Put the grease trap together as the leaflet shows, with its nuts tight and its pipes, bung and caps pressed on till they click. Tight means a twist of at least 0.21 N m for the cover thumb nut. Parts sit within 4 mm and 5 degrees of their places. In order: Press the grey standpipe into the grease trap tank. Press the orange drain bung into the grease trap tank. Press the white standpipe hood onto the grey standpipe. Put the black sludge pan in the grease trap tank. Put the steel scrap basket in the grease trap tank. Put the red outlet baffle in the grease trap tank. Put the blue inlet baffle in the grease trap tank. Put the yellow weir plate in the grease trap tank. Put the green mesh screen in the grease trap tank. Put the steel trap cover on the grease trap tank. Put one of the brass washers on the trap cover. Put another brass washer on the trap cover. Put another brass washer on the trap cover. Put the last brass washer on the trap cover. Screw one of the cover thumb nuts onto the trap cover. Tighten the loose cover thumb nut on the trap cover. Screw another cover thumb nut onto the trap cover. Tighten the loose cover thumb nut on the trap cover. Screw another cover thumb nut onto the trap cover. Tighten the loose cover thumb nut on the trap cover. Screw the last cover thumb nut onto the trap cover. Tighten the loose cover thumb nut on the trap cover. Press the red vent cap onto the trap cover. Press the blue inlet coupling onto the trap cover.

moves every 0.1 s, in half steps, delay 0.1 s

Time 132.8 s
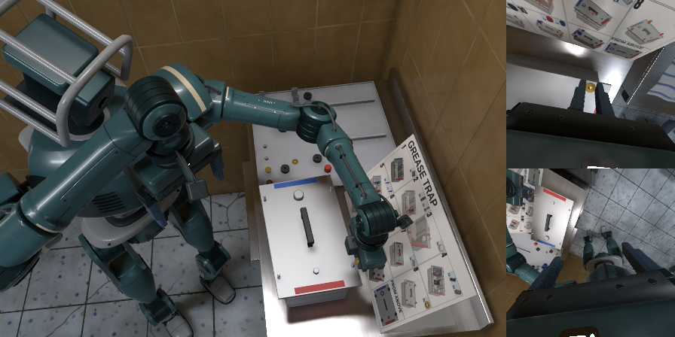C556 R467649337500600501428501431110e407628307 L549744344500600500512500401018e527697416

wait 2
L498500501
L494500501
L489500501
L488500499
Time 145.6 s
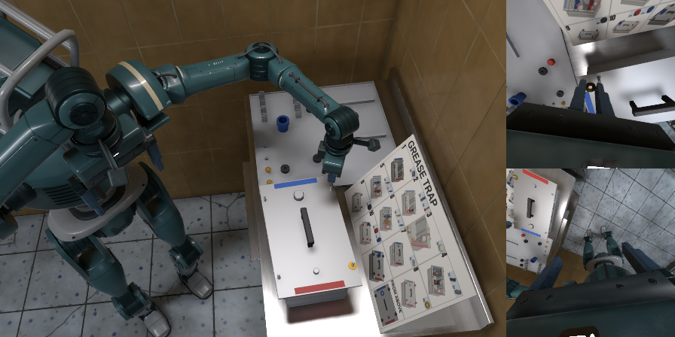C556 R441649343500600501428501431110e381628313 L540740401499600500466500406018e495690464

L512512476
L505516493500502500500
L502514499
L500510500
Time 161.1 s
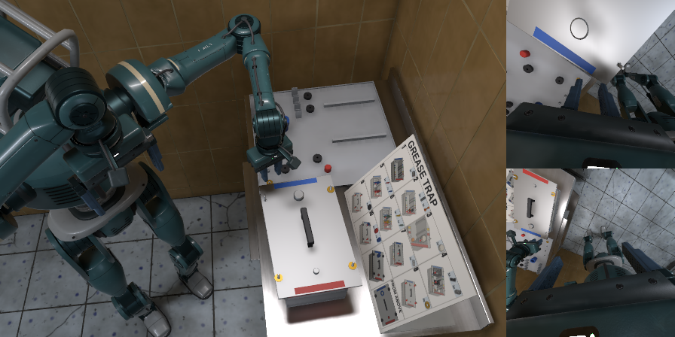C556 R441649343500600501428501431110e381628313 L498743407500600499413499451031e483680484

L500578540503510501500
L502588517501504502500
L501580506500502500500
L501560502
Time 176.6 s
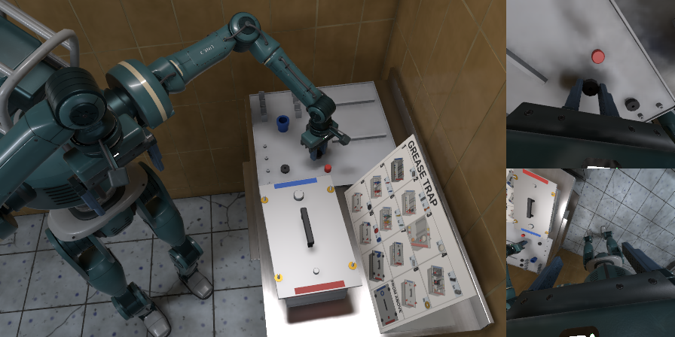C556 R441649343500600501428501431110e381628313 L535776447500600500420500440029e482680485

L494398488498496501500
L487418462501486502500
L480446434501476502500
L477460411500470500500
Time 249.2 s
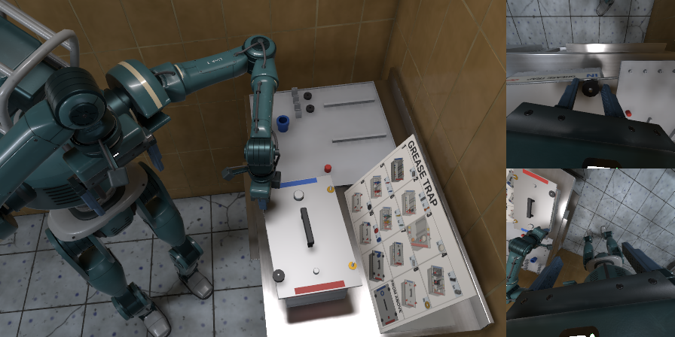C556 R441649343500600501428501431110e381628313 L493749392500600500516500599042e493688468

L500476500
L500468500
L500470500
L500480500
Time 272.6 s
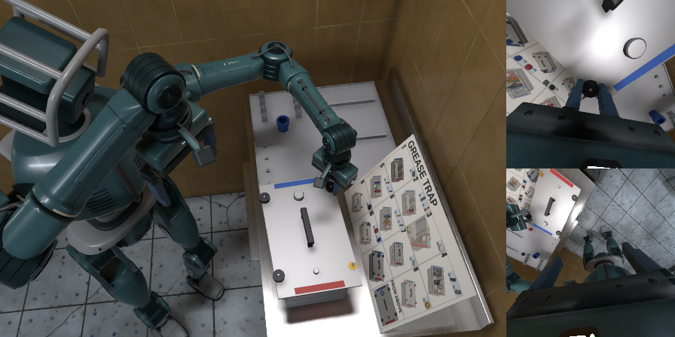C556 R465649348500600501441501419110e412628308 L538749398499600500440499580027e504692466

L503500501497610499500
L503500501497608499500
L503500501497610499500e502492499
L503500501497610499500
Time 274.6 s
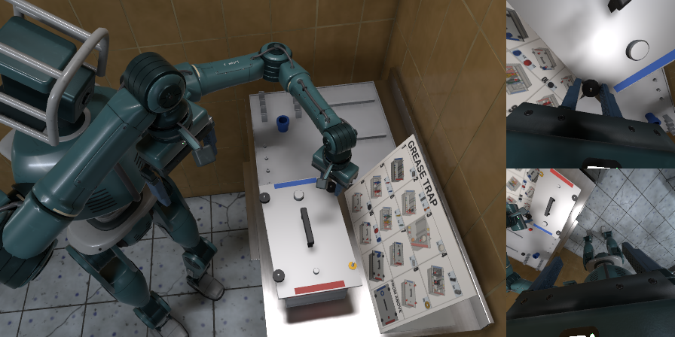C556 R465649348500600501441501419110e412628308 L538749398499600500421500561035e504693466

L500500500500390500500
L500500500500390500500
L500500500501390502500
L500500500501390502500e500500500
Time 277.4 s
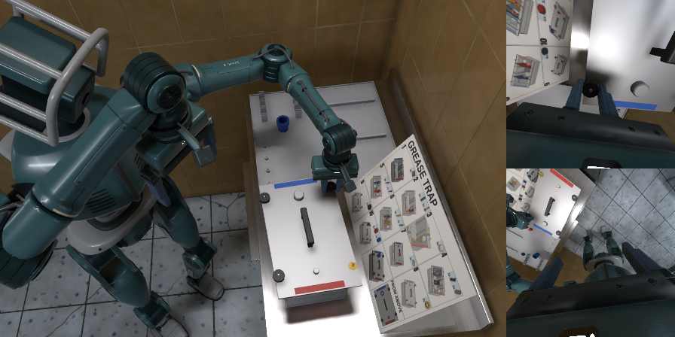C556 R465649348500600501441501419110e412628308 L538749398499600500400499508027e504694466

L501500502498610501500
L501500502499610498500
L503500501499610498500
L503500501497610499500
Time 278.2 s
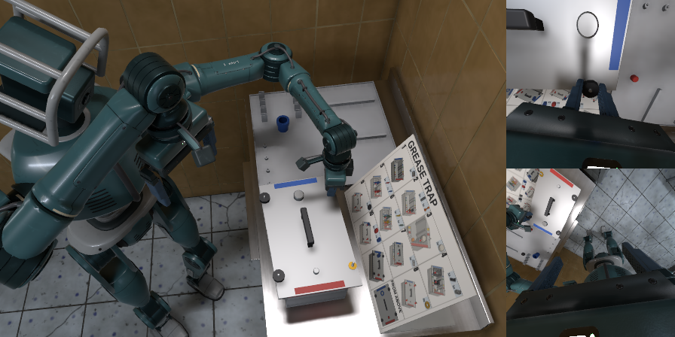C556 R465649348500600501441501419110e412628308 L538749398499600500518500598027e504693466

L503500501497604499500
L502500499497564499500
hold
L502500499500504500500
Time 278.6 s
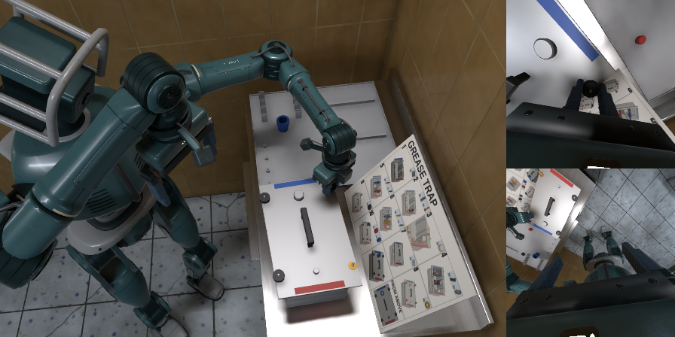C556 R465649348500600501441501419110e412628308 L538749398499600500575500566027e504692466

L502500499500500500500
L502500499500492500514
L502500499500452500508
L500500500500410500500
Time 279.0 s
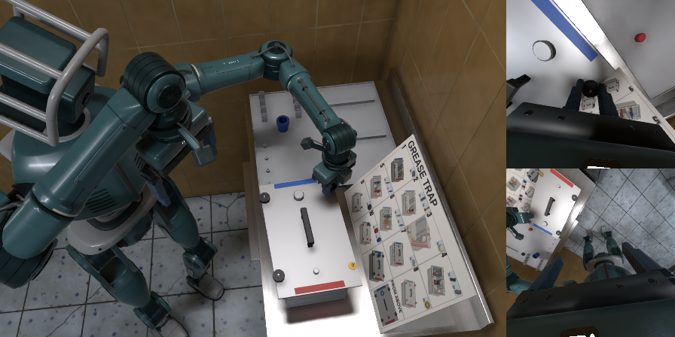C556 R465649348500600501441501419110e412628308 L538749398499600500576500564031e504692466

L500500500500394500500
L500500500502392499500
L500500500503392501500e500498500
L500500500500392500500
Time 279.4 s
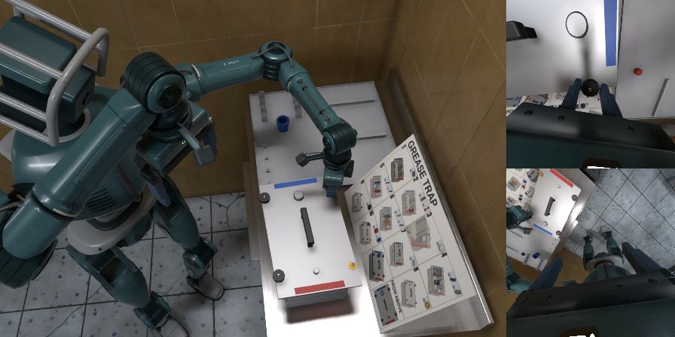C556 R465649348500600501441501419110e412628308 L538749398500600500512500599035e504693466

L500500500500390500500
L498502501501390502500
L500500500503388501500
L502500499502390499500
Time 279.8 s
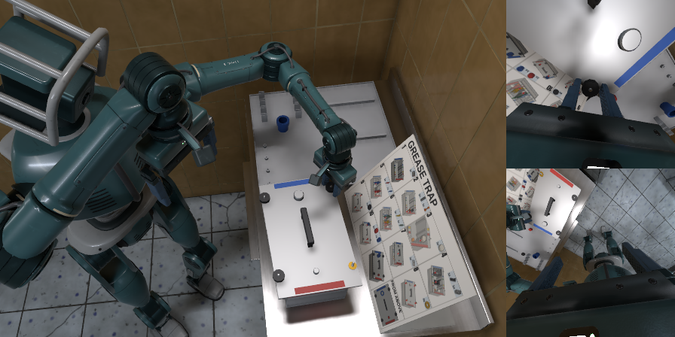C556 R465649348500600501441501419110e412628308 L538749398499600500435500576035e504693466

L500500500502390499500e502494499
L500500500500390500500
L500498500500390500500
L500500500501390502500
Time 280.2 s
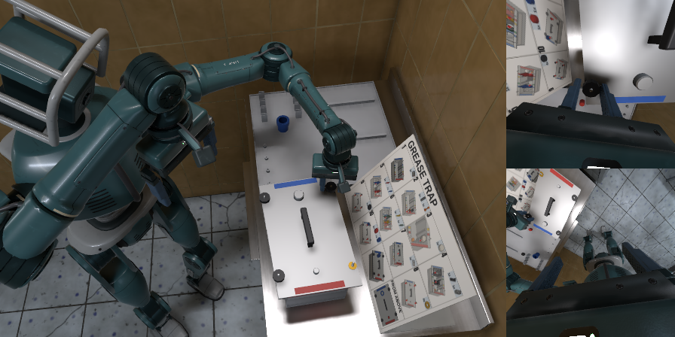C556 R465649348500600501441501419110e412628308 L538749398500600500400500503035e504693466

L499500498500390500500
L500500500502390499500
L500500500503390501500
L500500500501390502500
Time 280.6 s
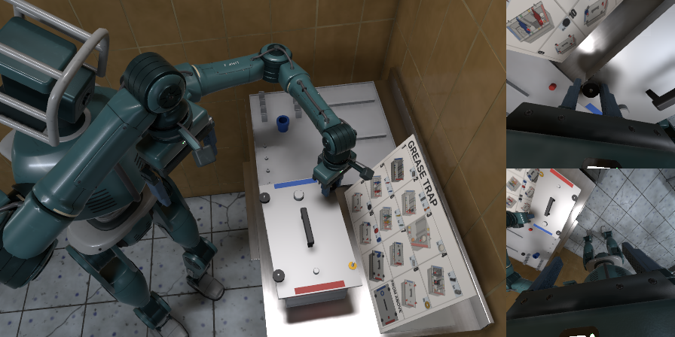C556 R465649348500600501441501419110e412628308 L538749398500600500431500428035e504694466

L500500500500390500500
L500500500502392499500e499496503
L500500500502390499500
L500500500500390500500
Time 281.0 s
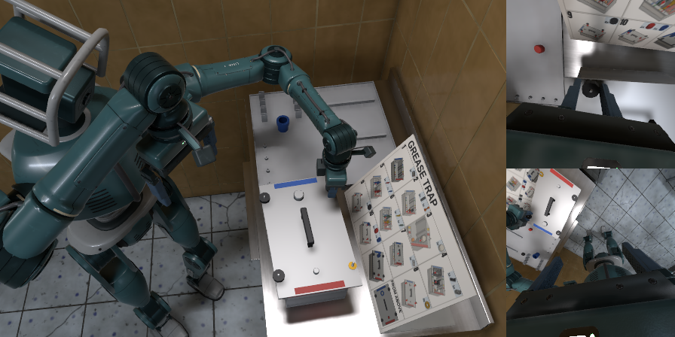C556 R465649348500600501441501419110e412628308 L538749398499600500506500400035e504695466

L500502500500390500500
L500500500500406500489
L500500500500482500500
L500500500500566500500
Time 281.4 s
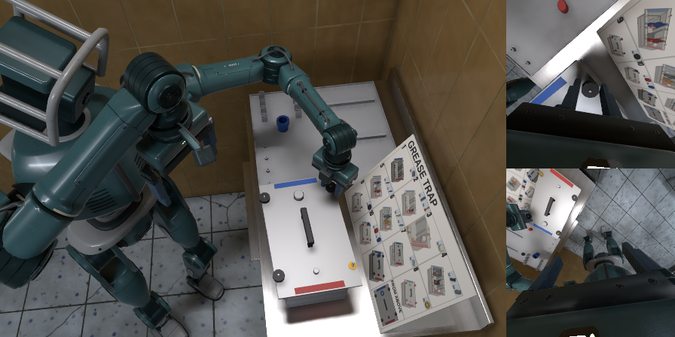C556 R465649348500600501441501419110e412628308 L538749398499600500576500435035e504696466

L500500500500604500500e501492502
L500500500500610500500
L500500500498610501495
L500500500498610501500
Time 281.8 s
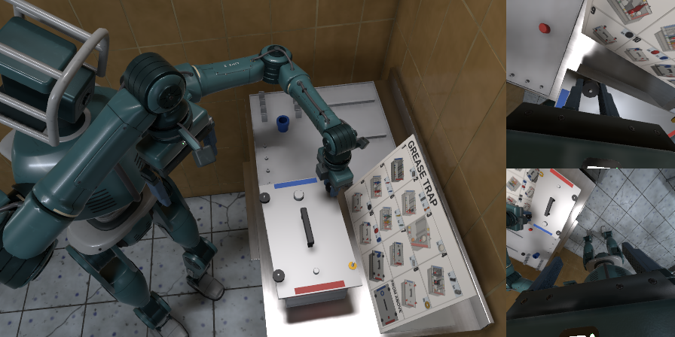C556 R465649348500600501441501419110e412628308 L538749398499600500522500402028e504695466

L500500500497610499500
L500500500497610499500
L501500502500610500500e502492499
L501500502500612500500
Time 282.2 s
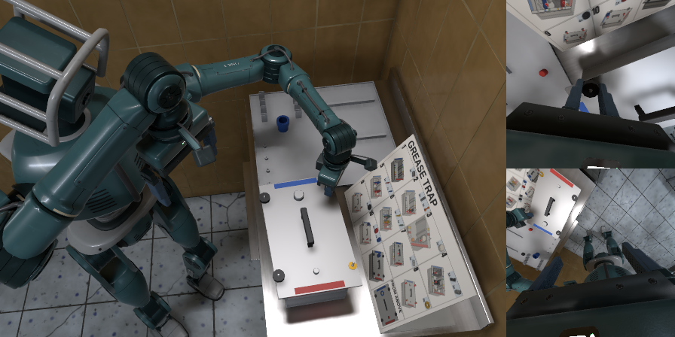C556 R465649348500600501441501419110e412628308 L538749398499600500443499418028e504695466

L501500502500610500500
L501500502498610501500
L501500502498610501500
L501500502498608501500e501492502
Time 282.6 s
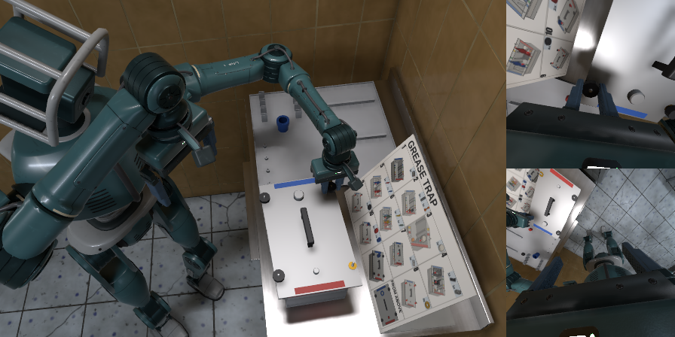C556 R465649348500600501441501419110e412628308 L538749398499600500401499488027e504694466

L501500502498610501500
L501500502497610499500
L501500502499610498500
L503500501499610498500
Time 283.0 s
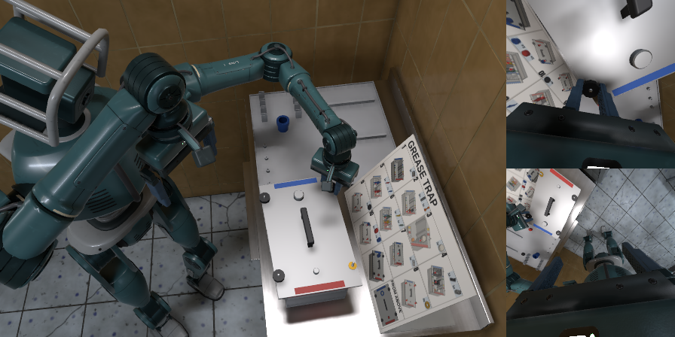C556 R465649348500600501441501419110e412628308 L538749398499600500424499565027e504693466

L503500501500610500500
L503500501497610499500e502492499
L503500501497610499500
L503500501497610499500
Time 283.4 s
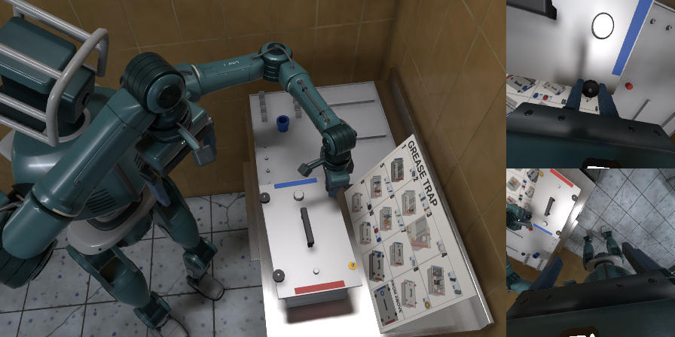C556 R465649348500600501441501419110e412628308 L538749398499600500497500600027e504692466

L503500501499610498500
L503500501499602498500
L502500499498562501500
L502500499500522500500
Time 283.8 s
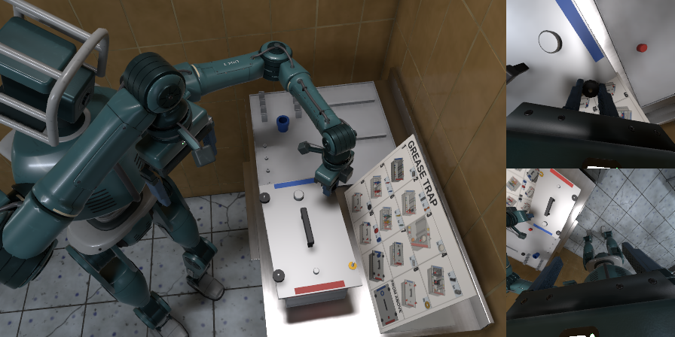C556 R465649348500600501441501419110e412628308 L538749398499600500571500570027e504692466

hold
hold
L503500501500452500514
L503500501500406500508e499496503
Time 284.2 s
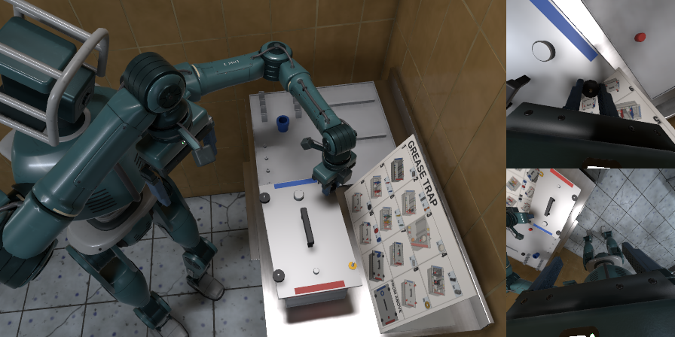C556 R465649348500600501441501419110e412628308 L538749398499600500578500563027e504692466

L500500500500388500500
L499500498502388499500
L499500498503392501500
L500500500500390500500
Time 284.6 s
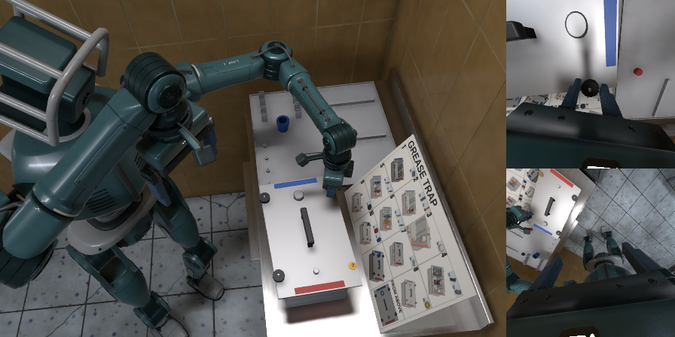C556 R465649348500600501441501419110e412628308 L538749398500600500513500599035e504692466

L500500500500390500500
L500500500502390499500e500498500
L500500500503392501500
L500500500500390500500
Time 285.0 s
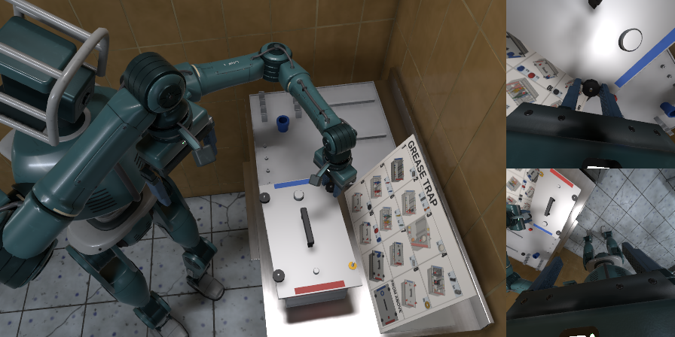C556 R465649348500600501441501419110e412628308 L538749398500600500435500576035e504693466

L500500500500388500500
L500500500501390502500
L500500500501390502500
L500500500502390499500e499498503
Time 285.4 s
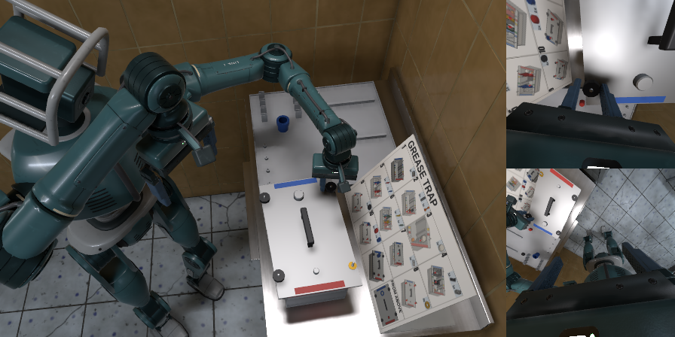C556 R465649348500600501441501419110e412628308 L538749398499600500400499503035e504694466

L500500500502390499500
L500500500500390500500
L498500501501390502500
L498500501501390502500
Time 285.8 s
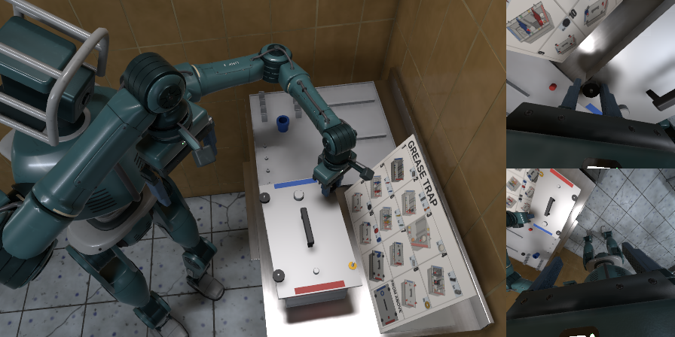C556 R465649348500600501441501419110e412628308 L538749398500600500430500428035e504694466

L500500500502390499500e499498503
L500500500502390499500
L500500500500390500500
L500500500500392500500
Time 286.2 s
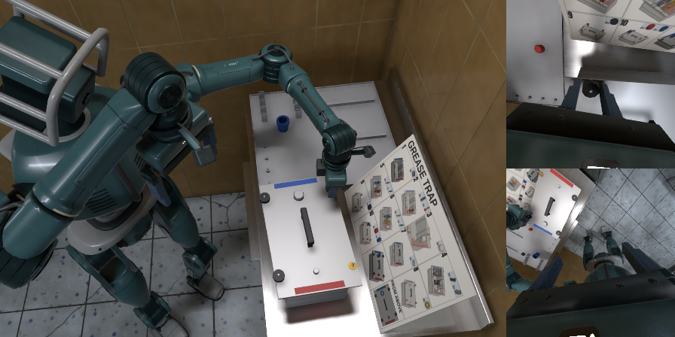C556 R465649348500600501441501419110e412628308 L538749398500600500508500400035e504694466

L500500500500392500500
L502500499500404500489
L500502500500482500500
L500500500500566500500e502492499
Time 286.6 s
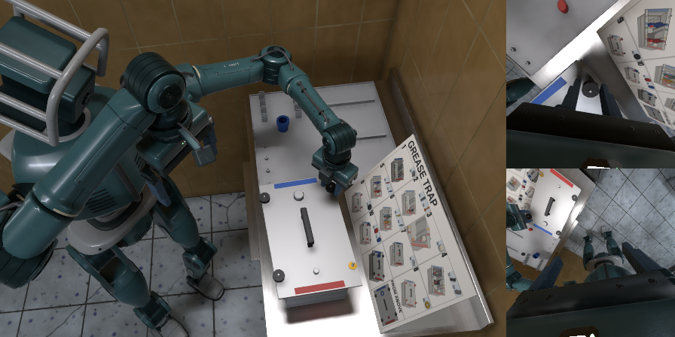C556 R465649348500600501441501419110e412628308 L538749398499600500571500429035e503696466

L500500500500604500500
L500500500500610500500
L500500500500610500496
L500500500498610501500
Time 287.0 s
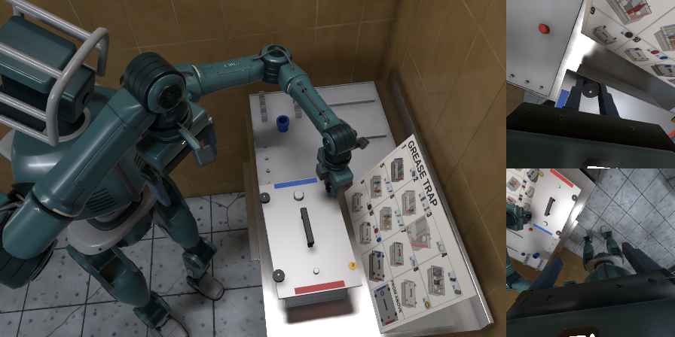C556 R465649348500600501441501419110e412628308 L538749398499600500522500402028e504695466

L500500500498608501500
L500500500498610501500e501492502
L500500500498610501500
L501500502498610501500
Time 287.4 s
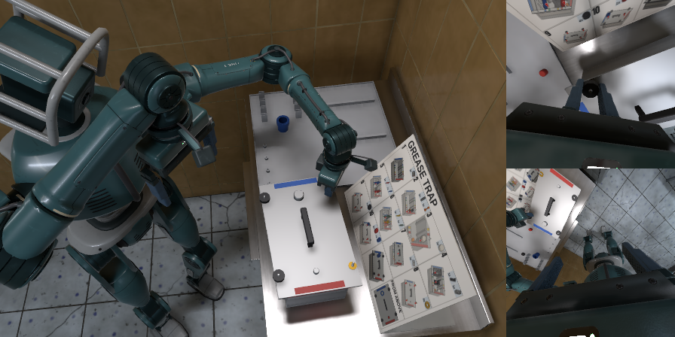C556 R465649348500600501441501419110e412628308 L538749398499600500443500418027e504694466

L501500502498610501500
L501500502497610499500
L501500502497608499500
L501500502500610500500e501490502
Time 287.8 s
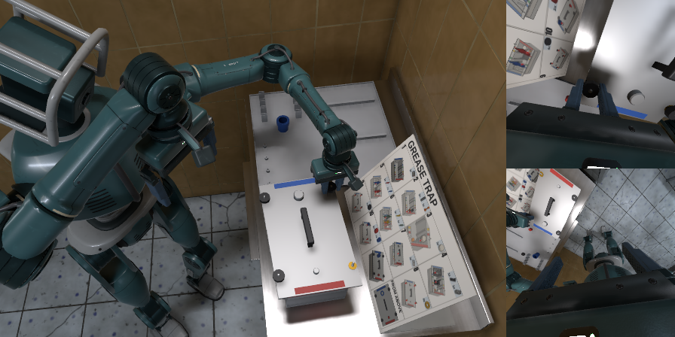C556 R465649348500600501441501419110e412628308 L538750398499600500401499487027e504694466

L501500502500610500500
L501500502500610500500
L501500502499610498500
L503500501497610499500
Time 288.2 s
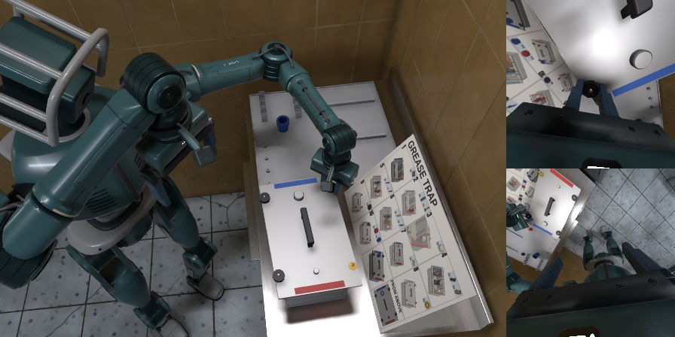C556 R465649348500600501441501419110e412628308 L538750398499600500424499565027e504693466

L503500501498610501500
L503500501499608498500
L503500501499610498500e502492499
L503500501497610499500
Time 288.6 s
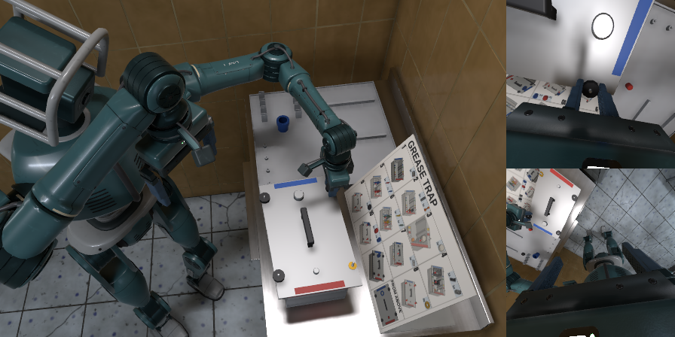C556 R465649348500600501441501419110e412628308 L538750398499600500497500600027e504693466

L503500501497610499500
L503500501498602501500
L502500499500562500500
L502500499500522500500
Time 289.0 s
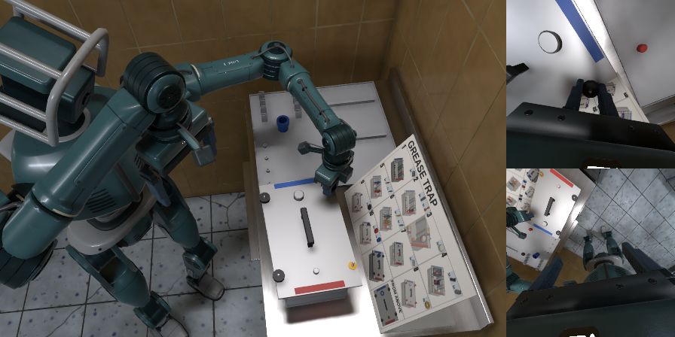C556 R465649348500600501441501419110e412628308 L538750398499600500564500576027e504692466

hold
hold
L502500499500456500514
L502500499500414500508
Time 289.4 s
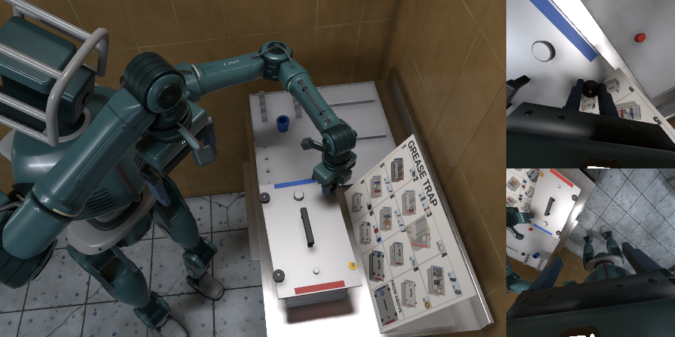C556 R465649348500600501441501419110e412628308 L538750398499600500578500563027e504692466

L502500499500400500500e499496503
L500500500500402500500
L500500500502400499500
L498500501502400499500
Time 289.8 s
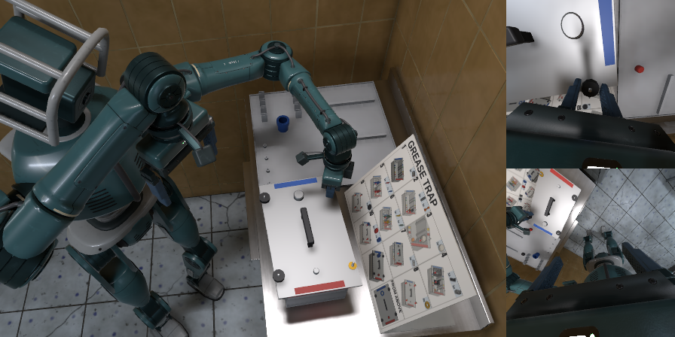C556 R465649348500600501441501419110e412628308 L538750398499600499520501598035e504692466

L500500500500400500500
L500500500501400502500
L500500500501400502500
L500500500502400499500e500500500
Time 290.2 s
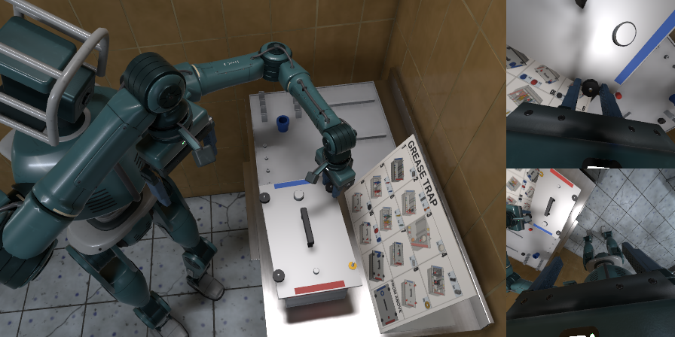C556 R465649348500600501441501419110e412628308 L538750398500600500454500589035e504693466

L500500500502400499500
L500500500500400500500
L500502500500402500500
L500500500501402502500e500500500
